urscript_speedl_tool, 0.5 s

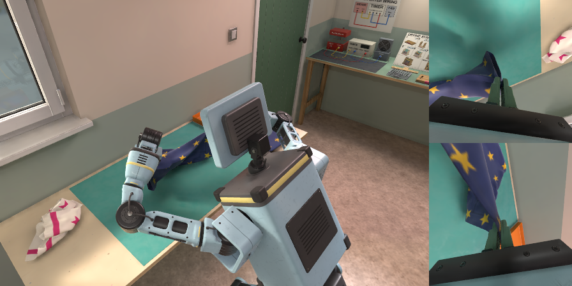R -44 866 1332, -55 66 51, -48 -75 45, 5. L -323 837 1006, -32 90 29, -95 -28 -17, 5. Base. Camera 1091, -1 58 81, 100 2 0

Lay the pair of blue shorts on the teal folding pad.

speedl(in_tool([-0.004, -0.127, -0.020, 0.25, 0.00, -0.01]), a=5) # right
rq_move(239) # right
speedl(in_tool([0.096, -0.079, 0.047, 0.08, 0.10, 0.00]), a=5) # left
rq_move(255) # left
set_base([0.000, 0.000, 0.000])
